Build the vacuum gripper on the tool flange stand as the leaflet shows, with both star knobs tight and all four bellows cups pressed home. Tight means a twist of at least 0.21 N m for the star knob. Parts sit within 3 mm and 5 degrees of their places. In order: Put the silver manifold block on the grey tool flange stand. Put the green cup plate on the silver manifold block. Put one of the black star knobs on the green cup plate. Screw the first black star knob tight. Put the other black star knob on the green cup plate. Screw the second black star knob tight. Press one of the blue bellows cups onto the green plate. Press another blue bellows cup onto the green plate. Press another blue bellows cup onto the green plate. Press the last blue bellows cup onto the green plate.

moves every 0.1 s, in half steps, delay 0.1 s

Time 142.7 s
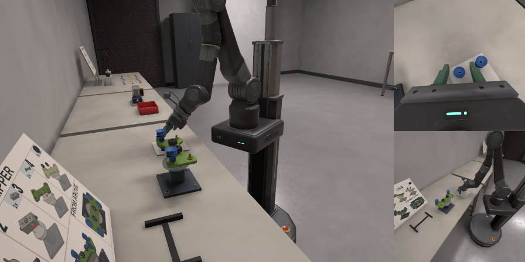C521 R456600501432573506508500600050e513471521

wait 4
R500512500
R500526498
R500540498
R502544500
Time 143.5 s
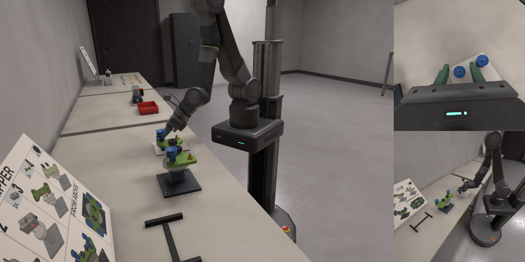C521 R456604500431573506508500600050e507475518

R502536500500498500500
R502522502500498500460
R502510502500500500460
R502502502500500500460
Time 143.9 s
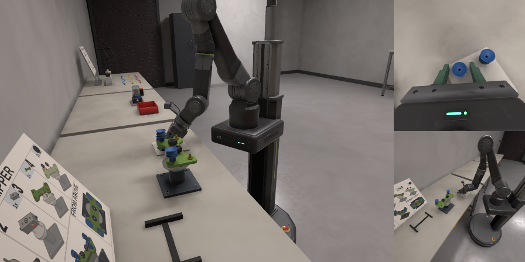C521 R456611500432573505507499600050e502479515

R502500500
R502500500500500500465
hold
hold
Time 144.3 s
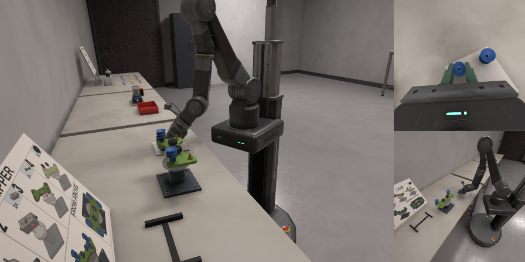C521 R456611500431573505507499600023e502479514

hold
hold
hold
hold
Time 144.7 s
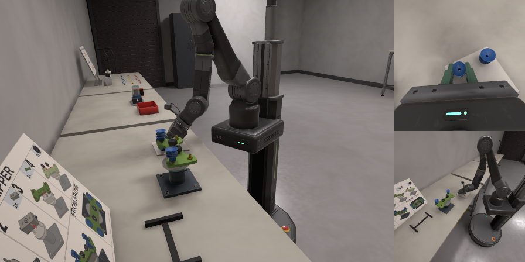C521 R456611500431573505507499600028e502479514

hold
hold
R502486502
R502470500
R504444496498496500500
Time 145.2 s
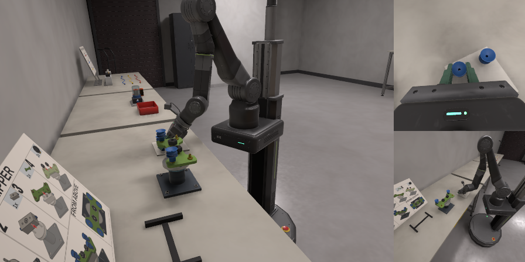C521 R456609500432573505507499600030e505477516

R507422488500492500500
R515408475500484500500
R524406457500476500500
R533414442500474500500
